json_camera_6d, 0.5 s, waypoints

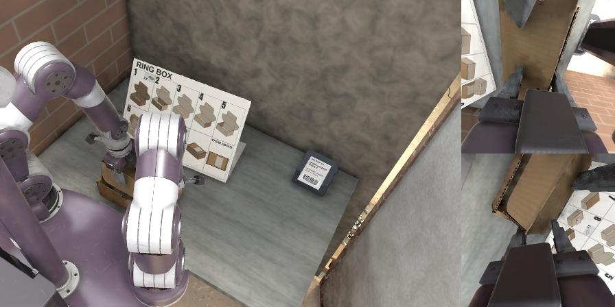R -198 98 1246, -21 16 96, -25 -96 10, 54. L -307 59 1248, -2 59 81, -49 70 -52, 60. Base. Camera 2056, 9 -60 -79
{"right": {"position": [-0.198, 0.098, 1.246], "rotation": [-0.943, 0.223, -0.247, -0.255, -0.961, 0.104], "gripper": 0.054}, "left": {"position": [-0.307, 0.059, 1.248], "rotation": [0.869, 0.407, -0.280, -0.494, 0.698, -0.518], "gripper": 0.060}, "base": [0.000, 0.000, 0.000]}

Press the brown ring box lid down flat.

{"right": {"position": [-0.198, 0.098, 1.246], "rotation": [-0.943, 0.223, -0.247, -0.255, -0.961, 0.105], "gripper": 0.054}, "left": {"position": [-0.308, 0.063, 1.252], "rotation": [0.868, 0.404, -0.287, -0.495, 0.731, -0.469], "gripper": 0.057}, "base": [0.000, 0.000, 0.000]}
